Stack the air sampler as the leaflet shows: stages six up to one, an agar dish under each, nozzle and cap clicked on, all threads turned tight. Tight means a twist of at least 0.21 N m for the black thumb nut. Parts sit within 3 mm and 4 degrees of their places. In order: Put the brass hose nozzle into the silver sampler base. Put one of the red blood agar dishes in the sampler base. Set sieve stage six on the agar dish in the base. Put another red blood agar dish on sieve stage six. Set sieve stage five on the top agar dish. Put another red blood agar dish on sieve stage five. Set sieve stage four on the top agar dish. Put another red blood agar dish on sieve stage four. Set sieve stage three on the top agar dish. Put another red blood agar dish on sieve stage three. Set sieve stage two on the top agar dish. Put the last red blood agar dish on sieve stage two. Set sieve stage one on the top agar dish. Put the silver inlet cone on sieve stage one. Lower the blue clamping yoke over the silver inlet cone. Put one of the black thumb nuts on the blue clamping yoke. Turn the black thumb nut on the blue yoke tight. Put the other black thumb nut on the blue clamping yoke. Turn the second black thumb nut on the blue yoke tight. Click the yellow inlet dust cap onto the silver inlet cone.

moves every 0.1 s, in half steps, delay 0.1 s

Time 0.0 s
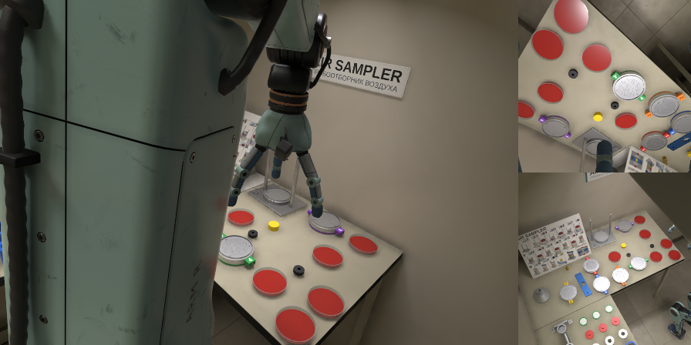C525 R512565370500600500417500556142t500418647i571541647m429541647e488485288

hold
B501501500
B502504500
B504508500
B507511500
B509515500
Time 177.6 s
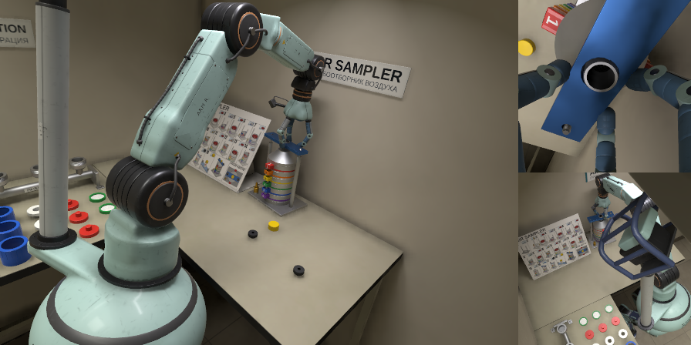C525 R535587496494600502576503565046t500461647i523515645m477515645e484503431

R497500501497500491500
R498500499499500491500
R498500499499500496500
hold
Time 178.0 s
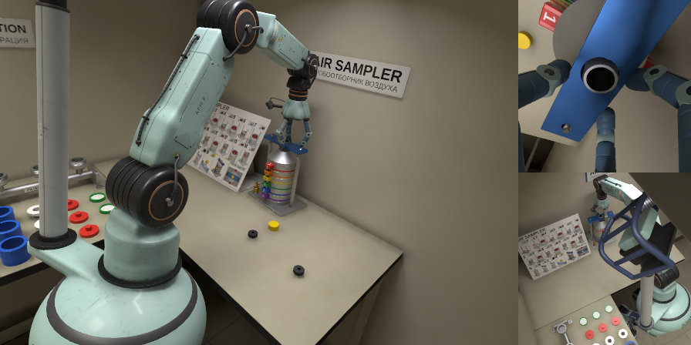C525 R535587497501600500576499565046t500461647i523515645m477515645e482502430

hold
R500504500i488491494m512491494
R501508503499500502500
R501512503
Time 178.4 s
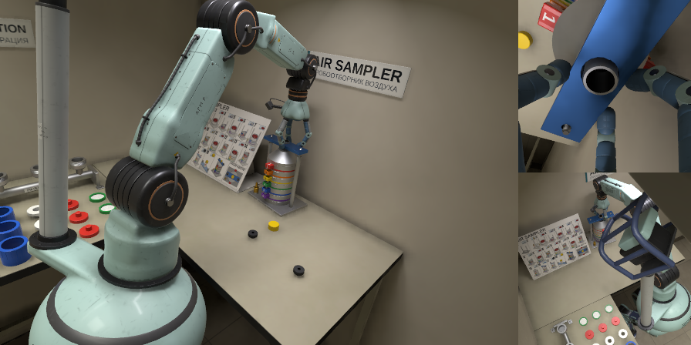C525 R535588497501600500576499565045t500461647i521516645m479515644e482502431

R499512502i491489495m508490496
R500512500i494489496m505489496
R500512500
hold
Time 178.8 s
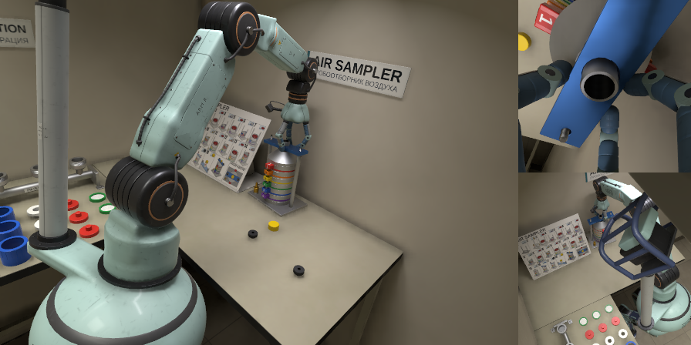C525 R535590497501600500576500565042t500462647i518516644m482516643e483502431

Ri495488496m503488497
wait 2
Rt500510498i497495498m502495499
Rt500501500i499500500m501500500
Rt500498500i502501500m498501500
Rt500496500i504502500m496502500
Rt500490500i516506502m484506502
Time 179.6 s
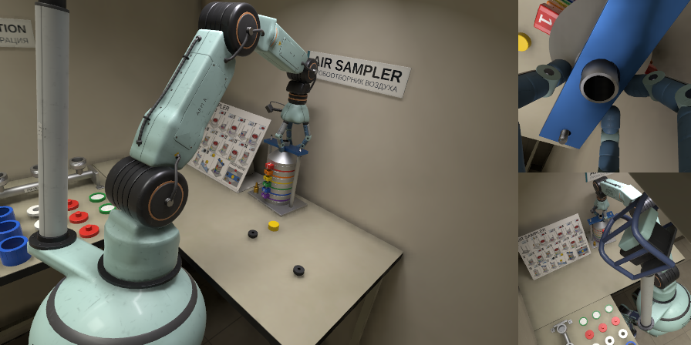C525 R535590497500600499576500565044t500460647i518517644m482517643e483503432

R500502500t500488500i522508503m478508503
Rt500494500i517505502m483505503
Rt500502500i509502501
hold
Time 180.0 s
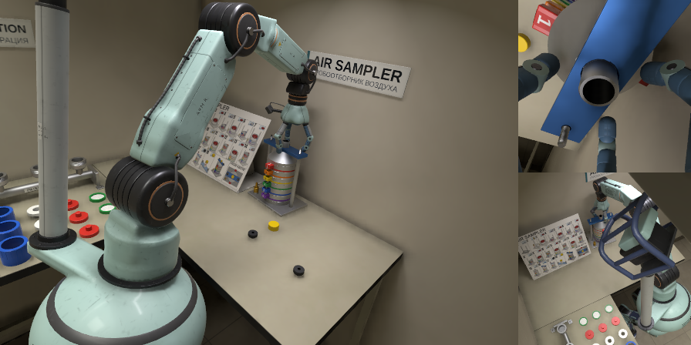C525 R535591497500600500576500565076t500449647i537524646m464524646e483503432

hold
Rm499499500
hold
hold
R500486500
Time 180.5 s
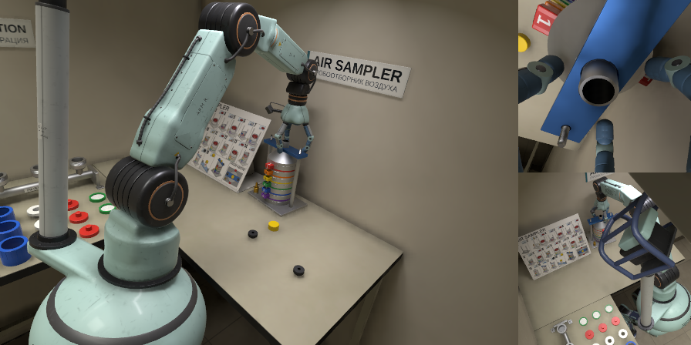C525 R535591497500600500576500565076t500453647i539524646m461523646e483503432

R500470500500498500500t500506499i495496500m505497500
R500450500500494500500t500512499i490493500m510494500
R498438499500490500500t500512500m510494500
R496444492500486500500i494496500m506496500
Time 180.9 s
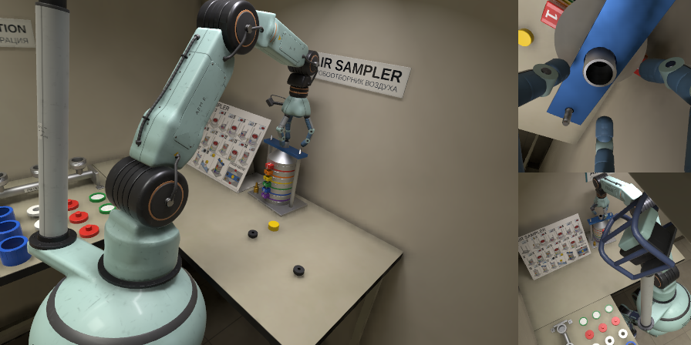C525 R535583497500600500574500567062t500461646i533519647m466519646e482502430

R494458486500482500500t500504500i494497499m505497499
R488482473500482500500t500504500i496498500m503498500
R480506458500480500500t500505499i495497499m506497499
R471526440499476502500t500511497i488493496m512493496
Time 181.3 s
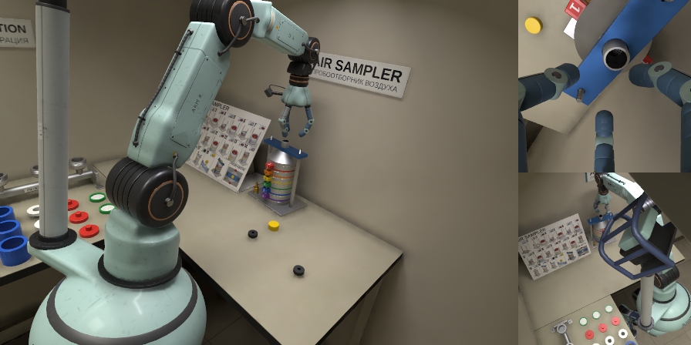C525 R533576493501600500565500576047t500468646i527516646m472516646e480498426

R467538426499474502500t500503499i497498499m503499499
R463548419500472500500t500498501i503501501m497502501
R461552418498470499500
R461560418498468499500m496502502
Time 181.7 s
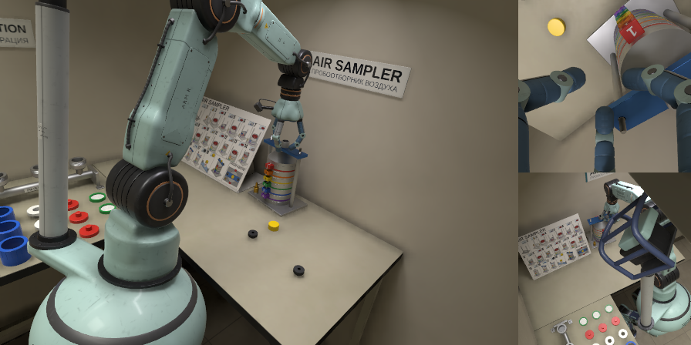C525 R525585477500600500548500588040t500472646i524513645m476514645e472492416

R463566423500468500500
R468572429500470500500t500499500
R469576433497470501500
R470580436497470501500
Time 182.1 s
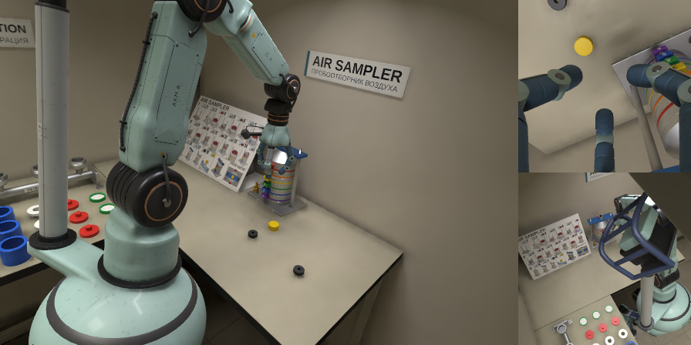C525 R517600460500600500526500597045t500470646i526515646m473515647e467488409

R471580438500470500500
R471582438500470500500
R473580441500472500500
R479574453500476500500
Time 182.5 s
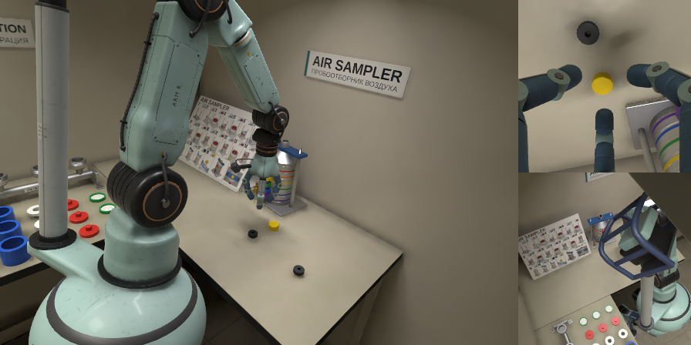C525 R510618446500600500503500600045t500469646i527515646m473515647e467488409

R485564468498484499500
R491550482498492499500
R496536492500496500500
R501518498
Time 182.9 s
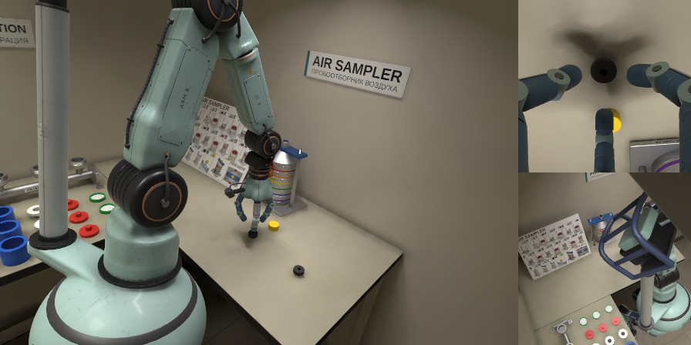C525 R507631440500600500493500600045t500469646i527515646m473515647e473491414

R500506500
hold
hold
R503510503
R505522504
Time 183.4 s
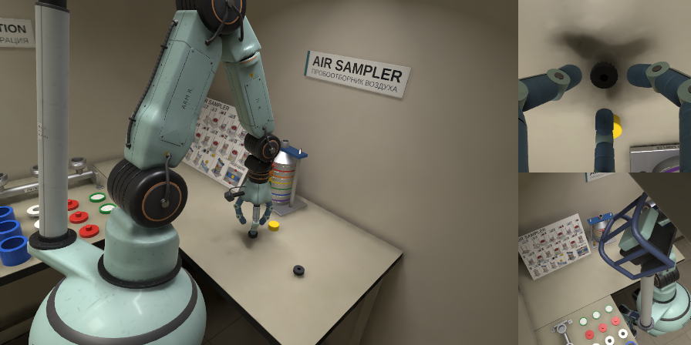C525 R507632440500600500492500600045t500469646i527515646m473515647e475492416

R506528502
R504528501
R502526501
R500522500
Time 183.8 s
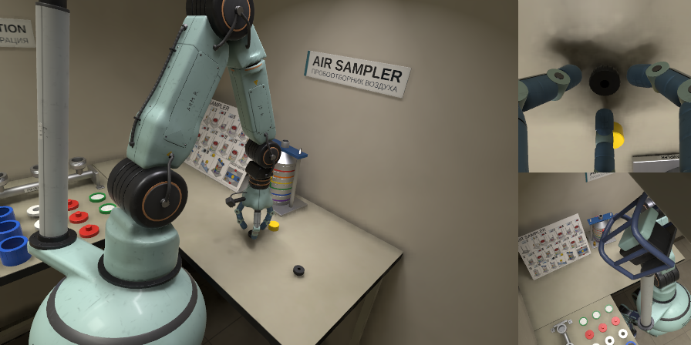C525 R508637441500600500492500600045t500469646i527515646m473515647e480495420

R498514499
hold
hold
Rt500506500i495498500m505497500
